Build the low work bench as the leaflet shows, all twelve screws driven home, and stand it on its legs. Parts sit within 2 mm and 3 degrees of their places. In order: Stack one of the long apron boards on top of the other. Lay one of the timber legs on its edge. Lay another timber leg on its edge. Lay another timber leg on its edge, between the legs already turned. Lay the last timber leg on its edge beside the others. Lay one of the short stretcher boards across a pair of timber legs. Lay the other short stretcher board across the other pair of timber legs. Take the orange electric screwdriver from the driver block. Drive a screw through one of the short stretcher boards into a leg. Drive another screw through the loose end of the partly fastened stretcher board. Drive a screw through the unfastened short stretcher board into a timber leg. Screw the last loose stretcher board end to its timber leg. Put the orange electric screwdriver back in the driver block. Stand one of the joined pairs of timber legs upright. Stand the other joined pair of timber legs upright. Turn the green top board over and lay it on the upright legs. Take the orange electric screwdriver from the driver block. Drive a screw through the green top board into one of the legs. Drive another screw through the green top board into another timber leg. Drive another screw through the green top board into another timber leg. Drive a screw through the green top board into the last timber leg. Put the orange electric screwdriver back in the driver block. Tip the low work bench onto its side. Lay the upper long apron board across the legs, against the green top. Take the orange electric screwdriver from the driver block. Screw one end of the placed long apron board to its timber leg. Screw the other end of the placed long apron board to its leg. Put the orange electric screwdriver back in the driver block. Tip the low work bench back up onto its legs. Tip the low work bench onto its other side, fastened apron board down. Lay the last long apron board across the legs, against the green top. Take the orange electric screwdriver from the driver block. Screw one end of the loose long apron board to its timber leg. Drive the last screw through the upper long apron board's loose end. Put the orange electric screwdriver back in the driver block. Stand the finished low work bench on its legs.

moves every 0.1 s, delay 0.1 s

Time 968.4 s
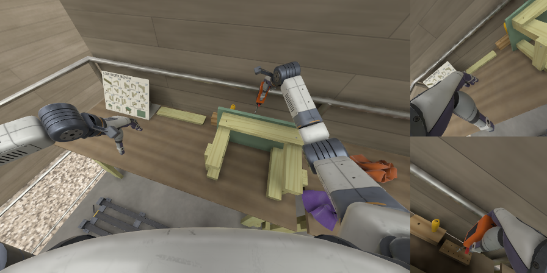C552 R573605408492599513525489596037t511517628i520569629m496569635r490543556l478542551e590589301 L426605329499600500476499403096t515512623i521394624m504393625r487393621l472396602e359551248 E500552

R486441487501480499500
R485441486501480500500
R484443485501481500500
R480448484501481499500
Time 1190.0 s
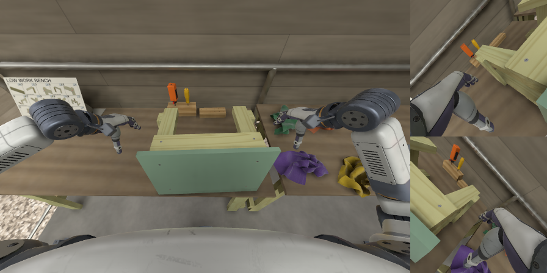C552 R572594328501600501474499597096t515488623i521604625m504606626r487607622l472603603e622596256 L426601328499600499476499403096t515513623i521394624m504394626r488393621l472395602e360563247 E500552

Rt500508502i500496501m500496500r500495500l500496502 Lt500491502i500505502m500505500r500505500l500503502
R500500499501499502500t500509502i500495501m500489500r500489500 L500500499501501498500t500490502i500512502m500512500r500512500l500508504e500503495
R501501499503497504500t500508501i500497500r500490500l500496502 L500499498503503496500t500491501m500510500l500508504
R501501497505494508500t500504500m500496500r500496500l500498501 L500500496506505492500t500495500i500504500m500504500r500505500l500502501
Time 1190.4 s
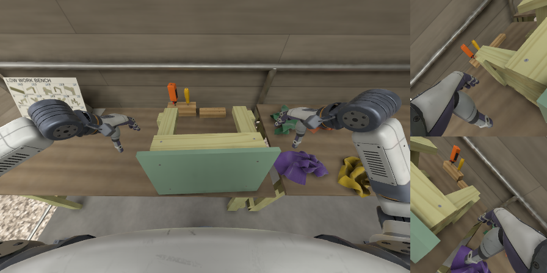C552 R572594328499600502473498596087t515495625i521596627m504598626r487598622l473597606e623596255 L426601328501600500475501403087t515504625i520403626m504402626r488402622l472401605e360565246 E500552

R502501496507492511500t500502499m500498499r500498500 L499499494508507490500i500499500r500501500l500501501
R503501495509491514500i500504498m500499500r500499500 L501498493509509487500i500498500m500501500l500498499e499407479
R503502495510490515500t500507501m500498500 L502498493510510485500t500490501i500504500m500503500l500502501e508416488
R504502496510490515500t499500500i500508498m500499500 L500499493510510484500t501477501i500511501m500506500e514429497
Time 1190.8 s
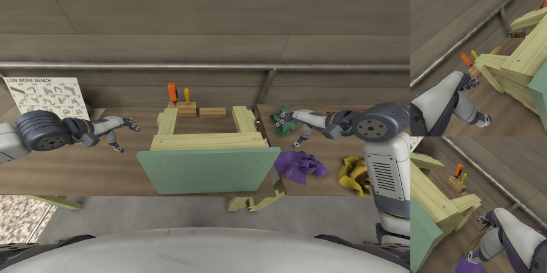C552 R572594327482598511464483592081t515499624i521595627m504595625r487595622l473596607e620603246 L427601326516598510466515407081t515501624i521404626m504405626r488404622l472403606e358541238 E500552

R503502496509490514500t500499500i500504498 L498499495510508486500t500502500i500500499m500500499e521431514
R502502496508491513500 L497499497510507487500m500498500e525439528
R502503496508491513500i500498499m500501500 L500499497509508487500
R504503497509490515500i500496500 L502500493510511484500m500499500
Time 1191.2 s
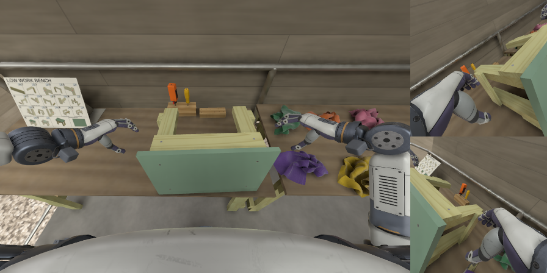C552 R572595325464591519458466584082t515500624i521599626m504594625r487595622l473596607e612612236 L427600325533592520461533414074t515496625i521407626m504406625r488404622l472404607e366513242 E500552

R504503495511488518500 L500500492512512482500
R502503495512487519500 L499501492513513481500
R501505495513486520500 L500501493513513480500
R501505496513486520500 L502502494513513480500
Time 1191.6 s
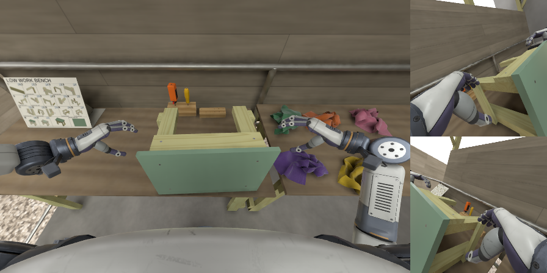C552 R573595323437574524456441568081t515499624i521595626m504595625r487595622l473596607e602619233 L428599322560575527458558430080t515501625i521405625m504405625r488404622l472404607e365515247 E500552

R500506497512487519500 L503503494513512481500
R497506497510489515500 L504504494511511484500
R495506497508491512500 L505503494509509487500
R495505498507492511500 L503502495508507489500
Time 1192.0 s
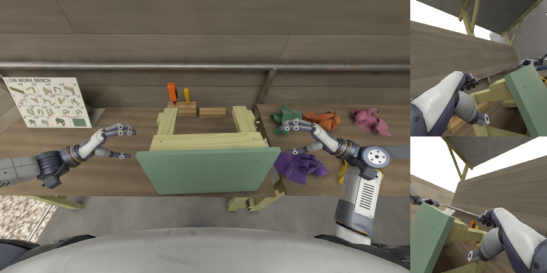C552 R572597321418552522463421550081t515499624i521595626m504595625r487595622l473596607e593625235 L430600319580554526465578448080t515501625i521405625m504405625r488404622l472404607e359536245 E500552

R495506498507491512500 L504503496508507489500e502588458
R491508497509489515500 L506506496510508486500
R487510497511487518500 L514507496513512483500
R485512498512487519500 L516510496513513481500
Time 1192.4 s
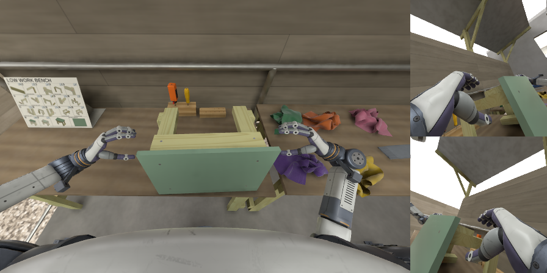C552 R569598320407533515474410535081t515499624i521595626m504595625r487595622l473596607e586628240 L433600317591535522475589463080t515501625i521405625m504405625r488404622l472404607e360568233 E500552

R486512498512487519500 L516509496513513482500
R487510498511488517500e486501515 L514507496511511484500
R489507498509490514500e494499511 L512505496509509487500
R493505499506493509500 L508503497507506490500
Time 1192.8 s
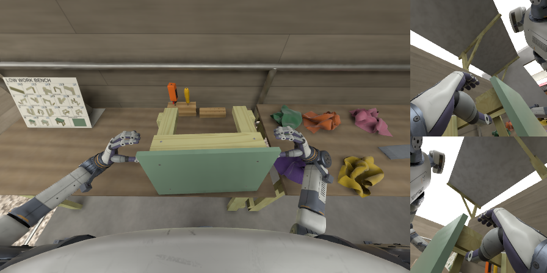C552 R563602319400507502494402517081t515499624i521595626m504595625r487595622l473596607e577630247 L439603315599509510493598482080t515501625i521405625m504405625r488404622l472404607e371594236 E500552

R495504499504496506500 L505502498504504494500
hold
hold
hold
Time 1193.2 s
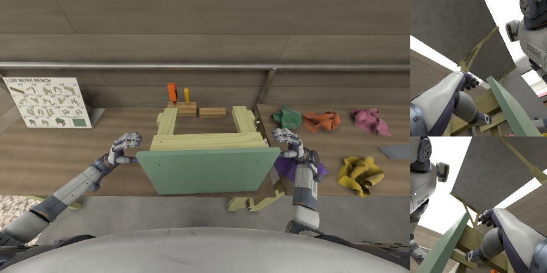C552 R561603318400499497500401512081t515499624i521595626m504595625r487595622l473596607e575630249 L441603314600501505500599487080t515501625i521405625m504405625r488404622l472404607e376600240 E500552

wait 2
R500501500
hold
R500502500
hold
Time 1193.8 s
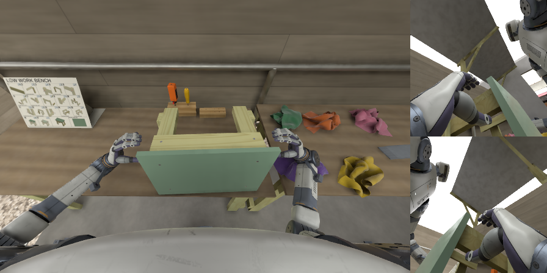C552 R562603318400500497500401512081t515499624i521595626m504595625r487595622l473596607e575630249 L441603314600501505499599487080t515501625i521405625m504405625r488404622l472404607e375600240 E500552

R500501501
hold
hold
hold
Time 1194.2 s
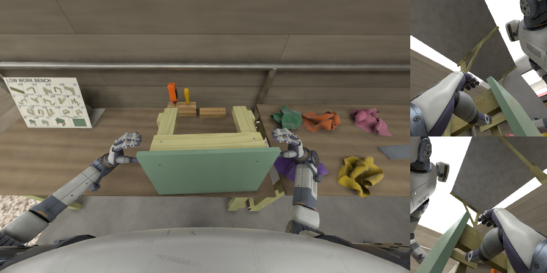C552 R562604318400500497500401512081t515499624i521595626m504595625r487595622l473596607e575630249 L441603314600501505499599487080t515501625i521405625m504405625r488404622l472404607e375600240 E500552

R495500500e502500497 L505500500
R490501500e503500495 L511500500
R483500499e502501492 L519500501
R478499499e497502491 L523500501
R475499499e498502491 L524500501
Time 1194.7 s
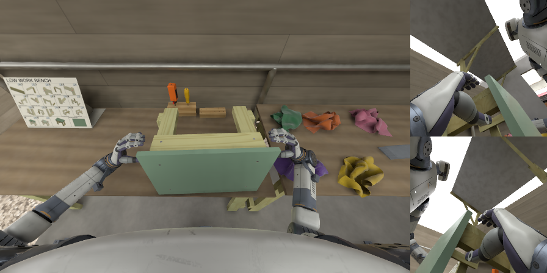C552 R558604318400500497500401512081t515499624i521595626m504595625r487595622l473596607e576630248 L445603314600501505499599487080t515501625i521405625m504405625r488404622l472404607e377602240 E500552

R476500499e500501491 L524500501
R478501499e498501493 L522500501
R480501499e494502495 L520500500
R484501499500500500500e495502496 L515500501
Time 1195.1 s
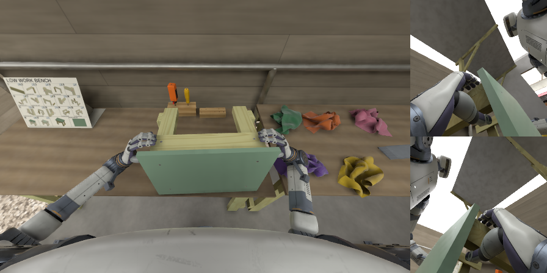C552 R548604318400500496500401512081t515499624i521595626m504595625r487595622l473596607e575631244 L455603314600501505500599487080t515501625i521405625m504405625r488404622l472404607e380605241 E500552

R488500499e500501496 L511500501
R494500499e502500497 L506500501501500500500
R498500500
hold
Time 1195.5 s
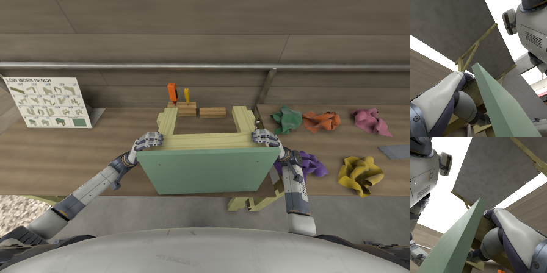C552 R543604317400500496500401512081t515499624i521595626m504595625r487595622l473596607e574631243 L460603315600501505500599487080t515501625i521405625m504405625r488404622l472404607e382607242 E500552

hold
hold
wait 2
R500499500
hold
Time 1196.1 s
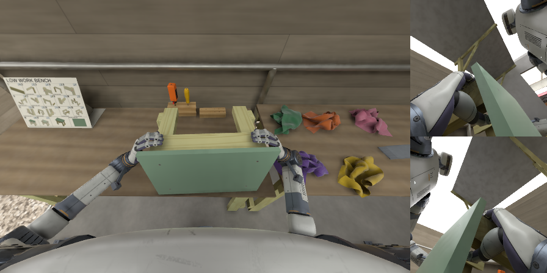C552 R543604317400500496500401512081t515499624i521595626m504595625r487595622l473596607e574631243 L460603315600501505500599487080t515501625i521405625m504405625r488404622l472404607e382607242 E500552

hold
hold
Lt502486500i500515500m500514500
Lt504471500i501520501m499516501
Lt504461498i502520500m499517499
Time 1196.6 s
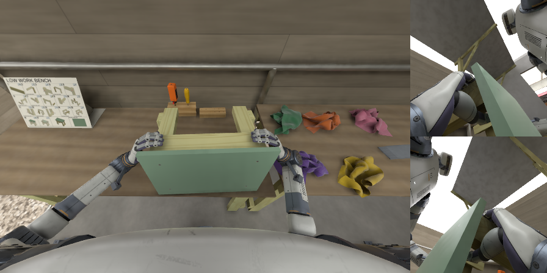C552 R543604318400500496500401512081t515499624i521595626m504595625r487595622l473596607e574631243 L460603315600501505500599487074t515497625i521409625m504409625r488404622l472404607e382607242 E500552

Lt506455489i502521497m500520495
Lt506452483i503522496m501520494
Lt505453483i501522496
hold
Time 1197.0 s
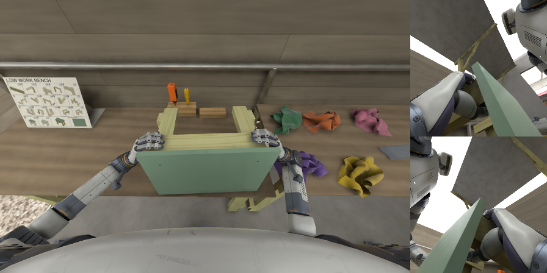C552 R543604317400500496500401512081t515499624i521595626m504595625r487595622l473596607e574631242 L459604315600502505499599487050t519484626i525419626m504418626r488404622l472404607e382607242 E500552

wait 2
Rt501507500i500493500m500493500
Rt503523500i501480500m500483500
Rt504536500i502484502m499488503
Rt505541494i502478497m500479495
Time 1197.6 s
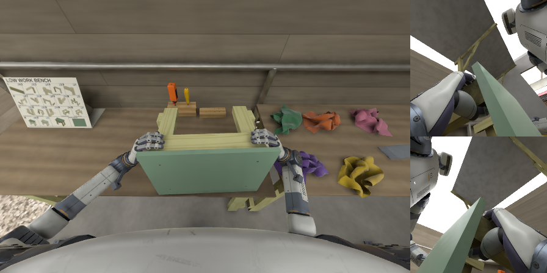C552 R543604317400500496500401512055t517513625i521582626m504584626r487595622l473596607e574631242 L459604315600502505499599487050t519484626i525419626m504418626r488404622l472404607e382607242 E500552

Rt506547486i499499499m500497499
Rt506548485i498484499m500484499
Rt506548484m499484499
Rt506547483i499482499m499483499 Lm500520495
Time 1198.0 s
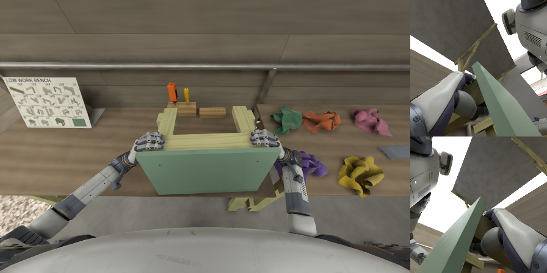C552 R543604317400500496499401512053t518517626i522585627m504585627r487595622l473596606e574631242 L459603315600501505499599487050t519484626i525419626m504418626r488404622l472404607e382607242 E500552

Rt506548483m500484498
Ri500484498
hold
Rt506548482 Li498522497
hold
R499496501499500500500 L501497500499500499500t504453484
R498493504497500500500 L502495503498500499500i498523496
R497488509495500500500l499500500 L503490508496500499500
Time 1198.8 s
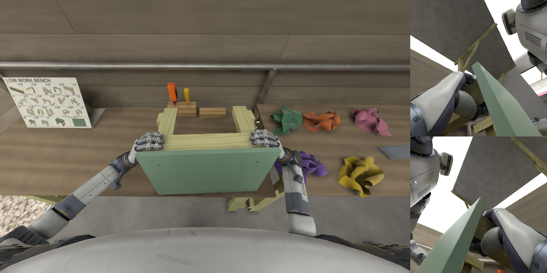C552 R543604317400500497500401512053t519517626i522584627m503584628r487595622l473596606e574631242 L459603315600501505499599487050t519484626i525419626m505419626r488404622l472404607e382607242 E500552

R496483515493500500500 L504484515494500499500t505452483i498521496m500519495
R494477520491500500500t506549483i499485499 L504478521491500499500m500517496
R492473523489500501500l500501500 L504474524489500499500i498519497
R492470523489500501500t506549483i499486499 L505471524489500499500i498518497m499515496
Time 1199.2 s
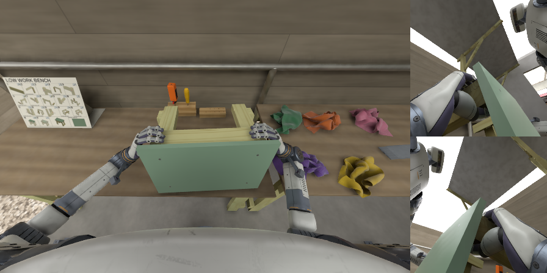C552 R543600323400501497499402520053t517514626i522582626m503583628r487595622l472595607e576630245 L460599320600502505499598479051t519487626i526422626m505421625r488404622l472404607e381606244 E500552

R492468520489500501500t506548484 L506469521489500498500t505450484i499518497m499517495
R493468511490500501500 L505469513490500498500
R493470498492500501500t507548484m501487498 L504471500492500498500
R492475483494501501500 L503475486494501498500
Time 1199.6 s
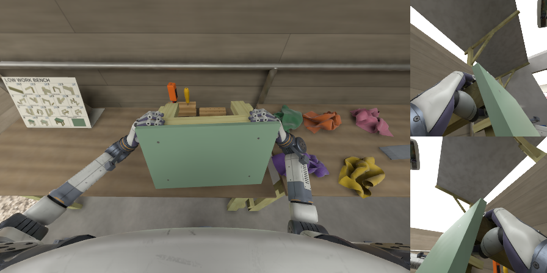C552 R543591331400501497498406535053t517513626i521581627m502582628r487595622l472596607e578629249 L459591329600502504499593464051t517489626i526423626m504423625r488404622l472404607e379603248 E500552

R491482471496502501500t507547482e503503472 L502481475495502498500
R490486466497502501500t506546484 L503486470496502498500
R491491466497502502500t507547481m501488499 L503490470497501498500
R493493473496501502500 L504492476496502499500
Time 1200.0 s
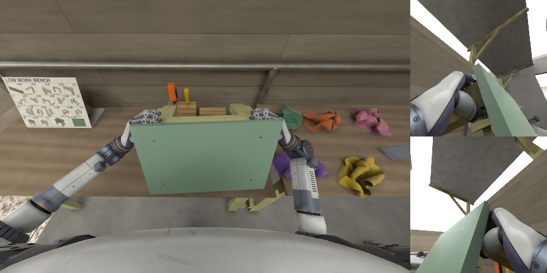C552 R541586324400502499498409542049t517516625i521579627m502580628r487595622l472596607e580629240 L459586323600502503499590456051t516489626i526424626m504423624r488404622l472404607e374598243 E500552

R493494483494501502500t506548483 L504493486495502499500t507448484
R494492499492501502500t506545486 L504492500493501498500
R494491514490500501500t506544487 L504492515490501498500
R495489526489500501500 L505491526489501499500
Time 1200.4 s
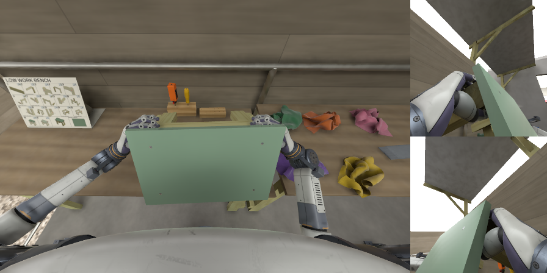C552 R541585319400501500499413550053t516513625i521581627m503582629r487595622l472596607e581630233 L458585319600502502499586449051t515489626i526424626m504423624r488404622l472404607e371594240 E500552

R495489533488501501500t506544484 L505490532488501499500
R494489535487502501500i499487498 L506490534488500499500
R492488535487502501500t508542486 L506489534487500499500
R492489535487502502500t509542488 L507490534487500499500
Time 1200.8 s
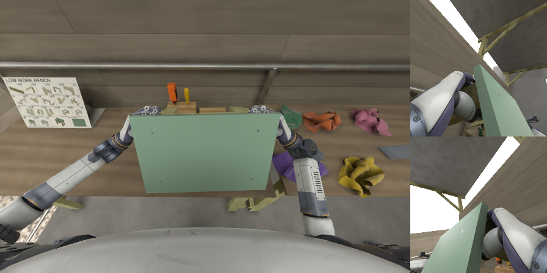C552 R541583331400502498497422563052t513514624i522580627m503583630r487595622l472597606e585628242 L457584332600502501499577436050t510488625i527424626m504421624r488404622l472404607e372594247 E500552

R492491535486503502500t510542489e508492523 L508492534487500499500
R492495535486503501500e509492521 L509495536487500500500
R492499537486503501500t510541489e507492522 L509497537486500500500
R493504539485503501500e505492522 L509500539485500500500
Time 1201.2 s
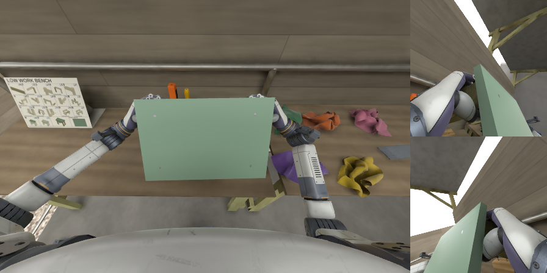C552 R541580346400501497497433574054t512513624i522580627m504584630r488595622l473598606e590624255 L457581347600501501499566425050t509488625i528425626m505421624r488404622l473403606e374593258 E500552

R494508541484503501500t510541489e505491522 L509504540485500500500
R495511540484502501500t509541489 L509506538486500500500
R495513537485502500500t508541489 L510508535486500500500
R496515530486501500500 L510509528488500500500
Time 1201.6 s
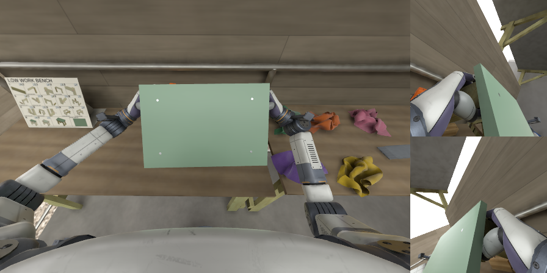C551 R540579361400500499499444583054t515516624i523583626m505586630r488597621l474600604e592619266 L457580361600501500499554416050t511486625i528423626m505419625r488404621l473402606e377590269 E500552

R496515522488501500500t507541488 L510509519490500500500
R497515514490501500500t506541487 L510509511
Rt506542487m498481497
R497514505
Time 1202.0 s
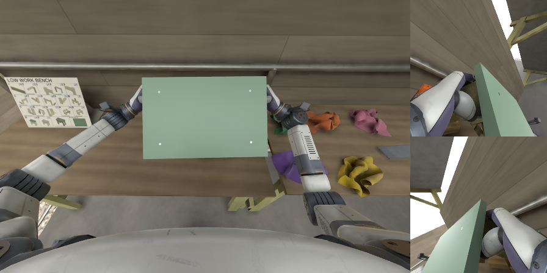C551 R540579369400501499499451587054t518517625i524585626m505588630r489598621l474601604e592616272 L457580369600501500500546411050t512485626i529421626m505418625r488404621l473401605e379588274 E500552

hold
Rt505542486
Rt505543486
hold
L511508502
R497512504t506543485 L511507502
R497509503 L510505501
R498506502 L510502500
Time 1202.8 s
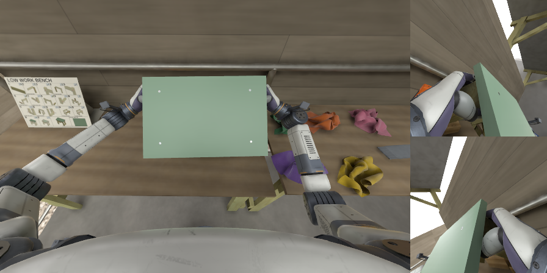C551 R540579369400501500499451587054t517518625i524585626m505588630r489598621l474602603e593616272 L457580369600501501500546411050t512485626i529421626m505418625r488404621l473401605e379588274 E500552

R498502501 L510499499
R498498500 L510495497
R498495498 L510492495t513452484
R498492493 L509490491
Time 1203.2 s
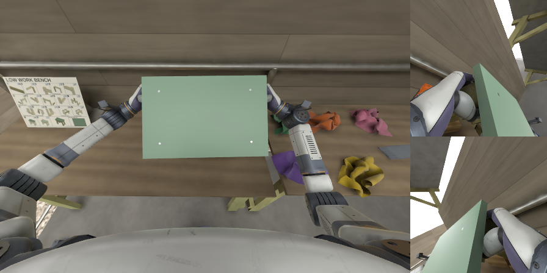C552 R540578368400501500499453588054t515517625i523585626m504588630r488597621l473602603e594616270 L457579368600502501500545411050t510485625i528422626m505418625r488404621l473401605e377587273 E500552

R497489489i498483499 L509488487t514452484
R497488485t509544486 L509487482
R496487482t510543486 L508486480
R495489479 L507487478
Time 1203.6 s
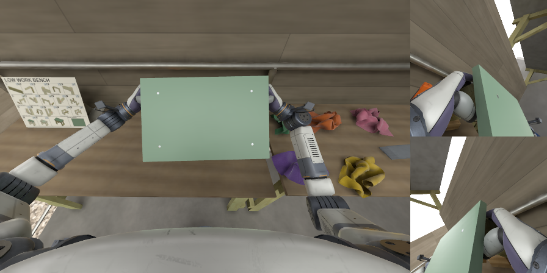C552 R540577364400499500500453588054t512516625i522583627m503587630r488596622l473603603e593617266 L457578364600503501500544410050t506486625i527424626m504419625r488404621l472401605e375585268 E500552

R494491479 L507487478
R495493482 L507488481
R495493487 L507488485
R495493492 L507488490
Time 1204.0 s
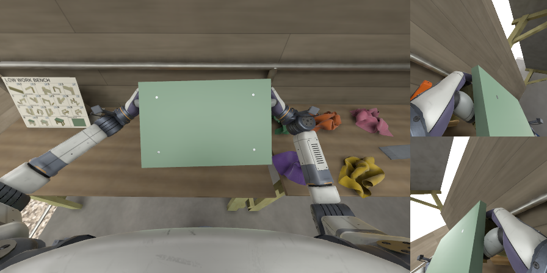C552 R540576358400499500501453588054t512516625i522583627m503586630r488596622l473603603e596618261 L457578358600502501500543410050t505487625i527425626m504419625r488404621l472401605e372585264 E500552

hold
hold
hold
hold
R494492494 L506486493
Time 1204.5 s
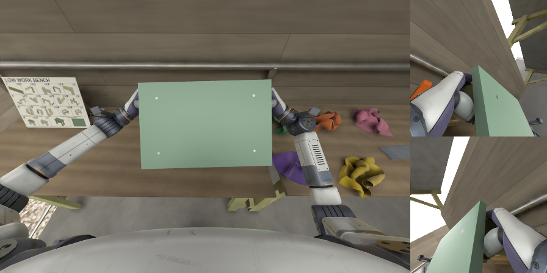C552 R540576357400499500500453588054t511515625i522583627m503586630r488596622l473603603e596618260 L457578357600502501500543410050t505487624i527425626m504419625r488404621l472401605e372585263 E500552

R494491493 L506485492
R494489491 L506482489
R495489488e519490494 L507481485
R496489484 L507482481
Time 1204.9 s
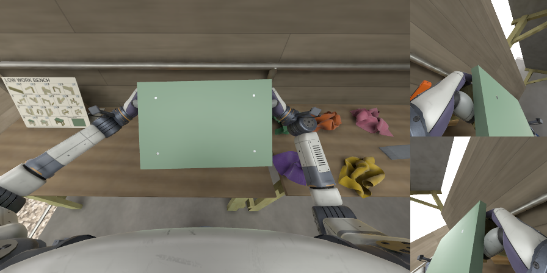C552 R540575356400499500501453588054t511515625i522582627m503586630r488596622l473603603e596618259 L457576356600502501500543410050t504487624i527425626m504419625r488404621l472401605e371584262 E500552

R496491480 L507485478
R496491478 L507486476
R495492478 L506488476
R494493480 L506490478
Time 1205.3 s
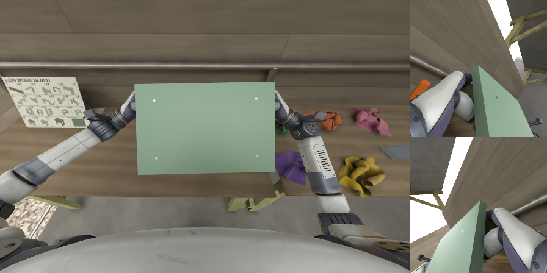C552 R541574350400498500501453588054t512515625i522582627m503586630r488595622l473603603e599618254 L457575350600503501500543410050t504487624i527425626m504419625r488404621l472401605e369583258 E500552

R494495483 L507492481
R495498488 L507495486
R495501493 L507498491
R495501496 L506498494
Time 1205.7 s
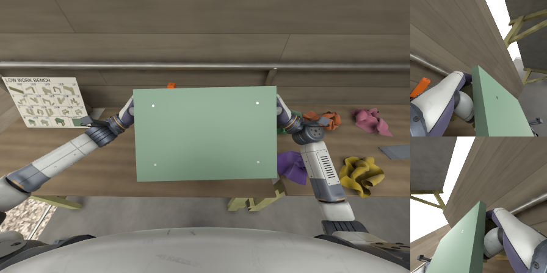C552 R540575345400499500500453588054t511515625i522582627m503586630r488595622l473603603e600619250 L457577346600503501500543410050t504487624i527425626m504419625r488404621l472401605e368583254 E500552

R494499496 L506496495
Rt511545487
R494496496
hold
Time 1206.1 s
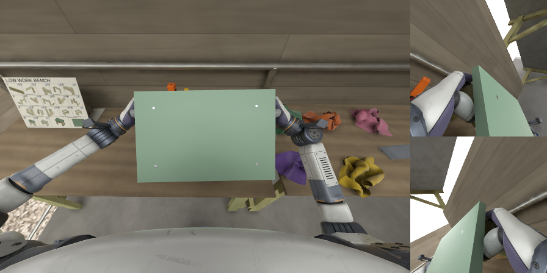C552 R540577345400499499500453588054t511514625i522581627m503585630r488595622l473602603e598620249 L457578346600503501500544410050t505487624i527425626m504419625r488404621l472400605e368584254 E500552

hold
hold
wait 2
R494495503495501498500 L505493500498501499500
R494496509494501498500 L505494507497501499500
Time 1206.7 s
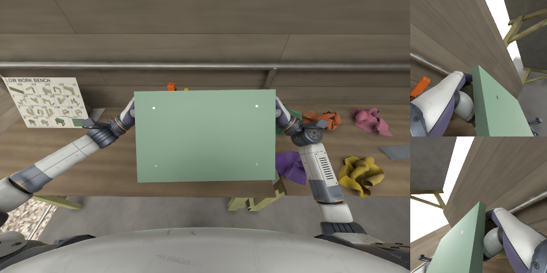C552 R541577345400498499500453588054t511514625i522581627m503585630r488595622l473602603e598620249 L457578346600503501500544410050t505487624i527425626m504419625r488404621l472400605e368584254 E500552

R495497520493501497500 L504495517496501498500
R495498527492501497500 L503497525495501498500
R495499532491501498500 L502499530494500498500
R495501533491501498500 L501501532494500499500t516450485l500502501
